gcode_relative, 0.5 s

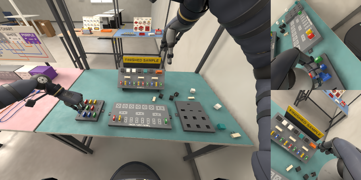R 494 -123 400, 0 0 -100, 100 0 0, 96, tips 15 -12 123, 21 106 124, 4 106 125, -13 107 122, -28 104 102. L 428 337 90, 0 3 -100, 6 100 3, 5, tips 15 -37 124, 23 -56 126, 6 -56 125, -10 -43 56, -22 -41 51. Base. Head 0 45. Camera 131 1 556, 71 0 -71, 0 -100 0

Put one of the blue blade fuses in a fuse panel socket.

T2 G91 G1 X-10.5 Y-94.4 Z2.1 A1.1 B0.0 C0.0 S0.0
